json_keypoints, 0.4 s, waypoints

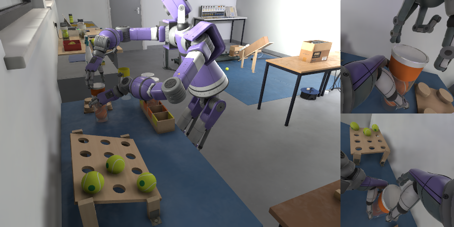R 578 -11 223, 0 0 -100, 73 68 0, 92, tips 15 -7 124, 24 100 125, 6 100 126, -10 40 66. L 578 -9 112, 25 -69 -68, -94 -33 -1, 94, tips 15 7 123, 24 -101 125, 7 -102 125, -10 -42 60. Base. Camera 690 1245 668, -35 -81 -46, -92 39 0
{"right": {"points": [578.3, -11.0, 343.4, 536.8, -49.4, 223.6, 618.6, 26.9, 223.1], "thumb": [15.2, -6.8, 124.0], "index": [24.0, 100.1, 125.2], "middle": [6.4, 100.0, 125.8], "ring": [-10.4, 40.3, 65.6]}, "left": {"points": [547.6, 74.2, 192.9, 523.9, -27.6, 111.0, 631.2, 10.0, 112.1], "thumb": [15.2, 7.5, 123.5], "index": [23.9, -100.9, 125.5], "middle": [6.8, -101.6, 125.1], "ring": [-9.9, -41.8, 60.0]}, "base": [0.0, 0.0, 0.000]}

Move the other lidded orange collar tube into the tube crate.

{"right": {"points": [578.7, -11.1, 332.7, 537.7, -49.4, 212.7, 619.7, 27.0, 212.6], "thumb": [15.3, -6.9, 123.9], "index": [24.1, 100.1, 125.2], "middle": [6.4, 100.1, 125.7], "ring": [-10.4, 40.3, 65.7]}, "left": {"points": [535.8, 105.7, 224.1, 511.8, 3.8, 142.2, 619.7, 41.7, 143.3], "thumb": [15.1, 8.3, 124.4], "index": [24.2, -101.0, 125.6], "middle": [6.8, -102.2, 125.1], "ring": [-9.8, -40.2, 66.2]}, "base": [-0.1, 0.0, 0.000]}
